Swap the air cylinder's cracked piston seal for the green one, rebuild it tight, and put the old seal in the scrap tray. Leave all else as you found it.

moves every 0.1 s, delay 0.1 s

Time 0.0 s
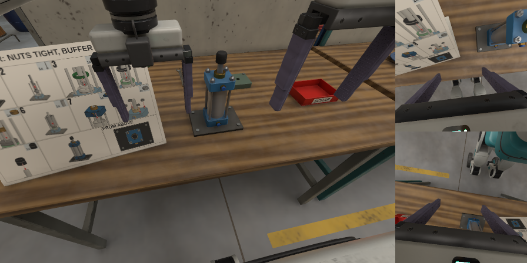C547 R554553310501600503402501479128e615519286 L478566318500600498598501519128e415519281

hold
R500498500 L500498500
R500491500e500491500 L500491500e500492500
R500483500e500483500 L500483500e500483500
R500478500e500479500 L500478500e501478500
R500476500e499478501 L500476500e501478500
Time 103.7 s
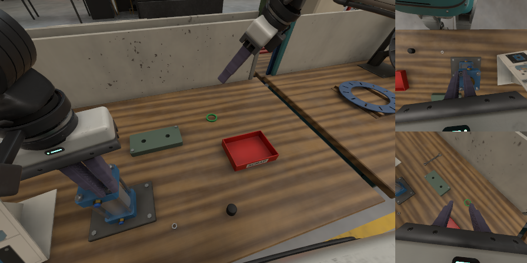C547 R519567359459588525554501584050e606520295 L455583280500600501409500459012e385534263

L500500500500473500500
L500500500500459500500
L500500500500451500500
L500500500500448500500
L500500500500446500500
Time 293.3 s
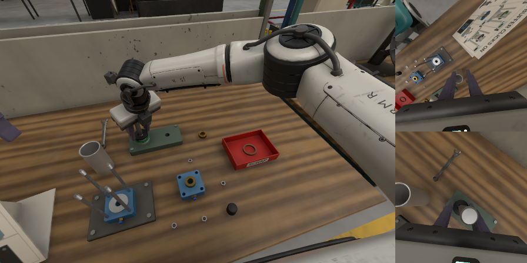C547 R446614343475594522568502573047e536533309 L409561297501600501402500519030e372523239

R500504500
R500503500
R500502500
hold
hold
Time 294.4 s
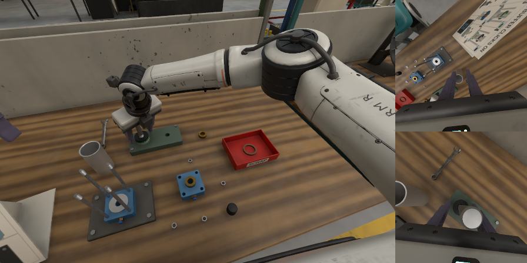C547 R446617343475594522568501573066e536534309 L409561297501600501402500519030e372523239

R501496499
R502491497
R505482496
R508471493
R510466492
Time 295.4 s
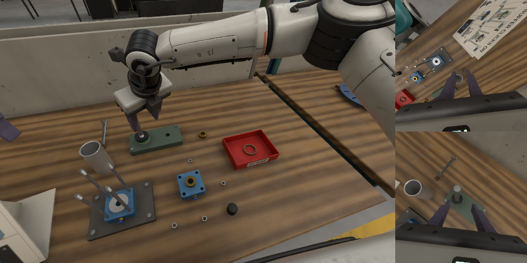C547 R458597341471592526570501571066e552521310 L409561297501600501402501519030e372523239

R554507517509505508500e561501495
R554518517509505508500e559509492
R552528516509505508500
R549537514509505507500
R542538512508504506500
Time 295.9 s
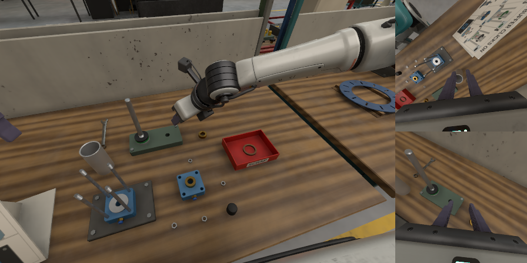C547 R486603351461580545576501565050e585525307 L409561297501600502402501519030e371523239

R532531509506503504500
R520520506504502502500
R508510503
R502504501
hold
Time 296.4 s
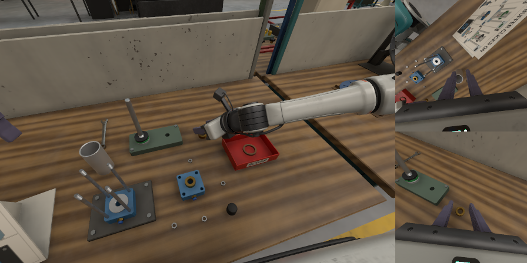C547 R501617355458573554579501561050e599539302 L409561297501600501402500519030e371523239

hold
hold
hold
R500507500e500501501
R501513500e497506501
R501516500e498509501
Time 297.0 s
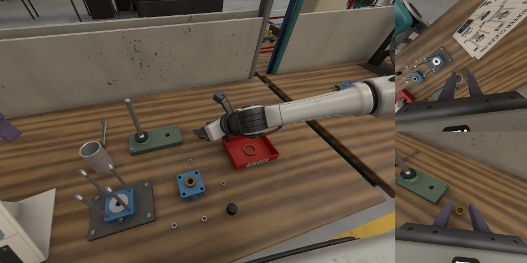C547 R502619355458573554579500561050e599540303 L409561297501600501402500519030e372523239

R501516500e500511500
R501511500e500506500
R500506500
hold
hold
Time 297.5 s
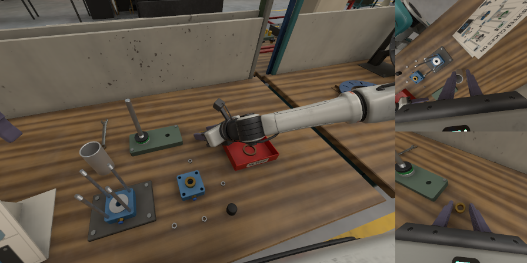C547 R502626355458573554579500561050e598544303 L409562297501600502402500519030e371523239

hold
R501500500500500501460
hold
hold
hold
hold
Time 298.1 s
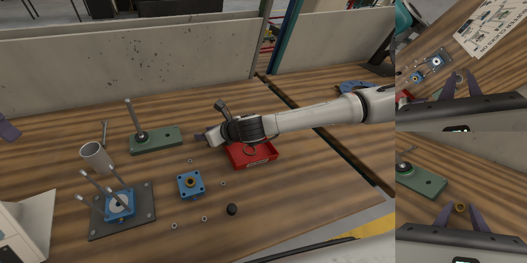C547 R502626355457572554579501561048e598544303 L409562297501600501402500519030e371523239

hold
hold
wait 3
R499493500
R499484500
R496470499
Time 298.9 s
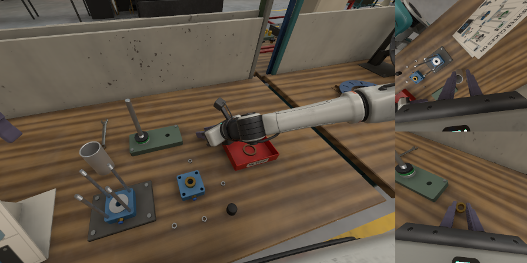C547 R502624355457572554579501561029e598544303 L409562297501600501402500519030e371523239

R490458498500498500500e499471500
R479451495500496499500e491465503
R470450494500494499500e483466505
R463452494500493500500e477468506
R458454494500493501500e474471506
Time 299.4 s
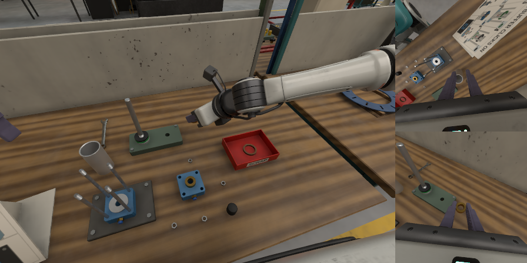C547 R491599352454573551575500566029e595529304 L409561297501600501402500519030e372523239

R456456492500492500500e471473505
R455457492500492500500e470474503
R452459491500491501500e467478503
R449463490500491501500e464483503
R449474489500491500500e462491504
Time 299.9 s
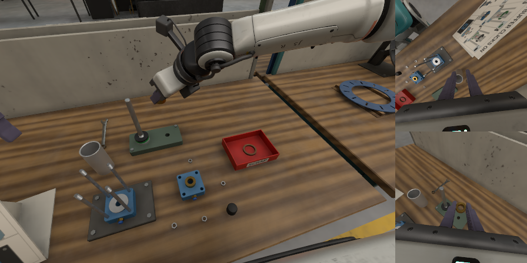C547 R466576348447573543564501577029e579514306 L409561297501600501402500519030e372523239

R453486489500491500500e464497504
R465495493501494501500
R478500496501496501500
R489502498
R497503499
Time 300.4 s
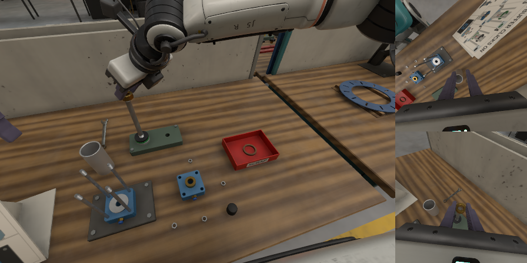C547 R446571343442573537554501584029e562512308 L409561297501600501402500519030e372523239

hold
hold
hold
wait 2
R500502501
R499504501
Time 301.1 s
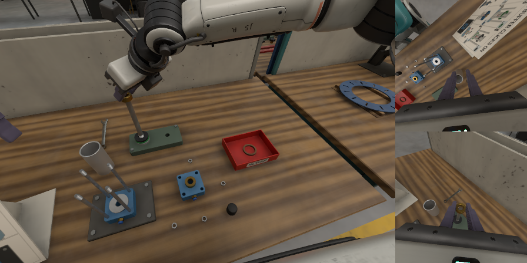C547 R446571343442573537554501584029e561512308 L409561297501600501402500519030e372523239

R499505501
R499506500
R500505500
R500504500
hold
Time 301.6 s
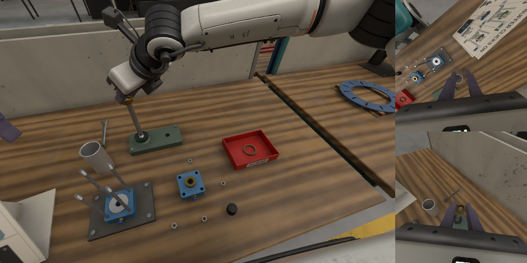C547 R446574343442573537554501584029e561513309 L409561297501600501402500519030e371523239

hold
hold
R500505500 L505500506
R499511500 L512500514
R499522500 L523500526
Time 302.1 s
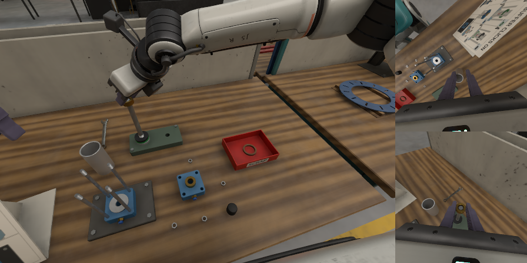C547 R446576343442573537554501584029e561514309 L410561299501600502402500519030e372523241

R500533500 L532501536
R500540500e496518505 L536502543
R500542500e495520505 L537502546
R500541499e496523505 L539501546
R501538499e497523504 L540501545
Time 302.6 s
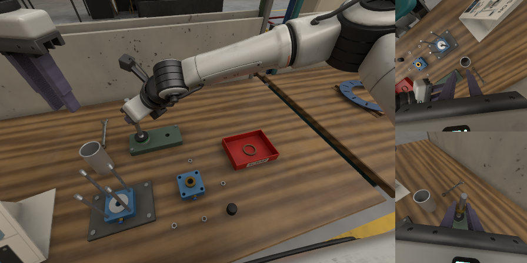C547 R446596343442573537554501584029e559523311 L429562320501600500402501519030e386519261

R501533499 L539508544
R500527499 L536516540e542501528
R500519500 L527522532
R500511500 L518522522
R499507499 L508515511
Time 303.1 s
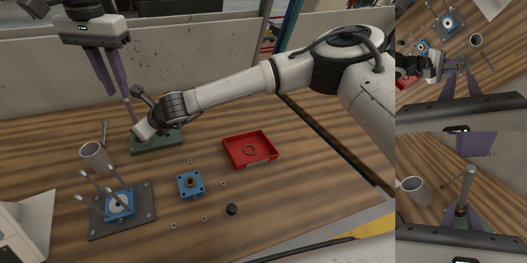C547 R446610343442572537554501584029e557534313 L447569341500600500402500519030e409519278

R499507500 L501508504
hold
L499501501
hold
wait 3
L498501502
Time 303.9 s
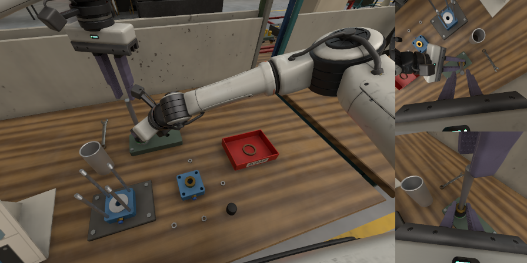C547 R446610343441572537554501584029e557535313 L448572343501600502402500519030e411522280

hold
L499502502
hold
L499501501
hold
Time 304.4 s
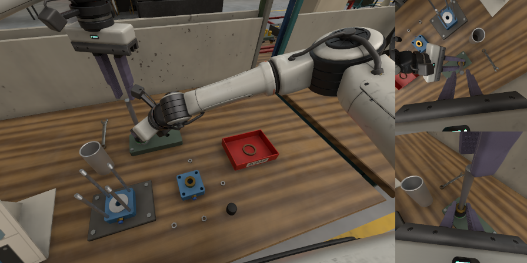C547 R446610343441572537554501584029e557535313 L448573343501600502402500519030e411522280

L499502501
L499505501
L499512501
L498520501
L498522501
L498517500
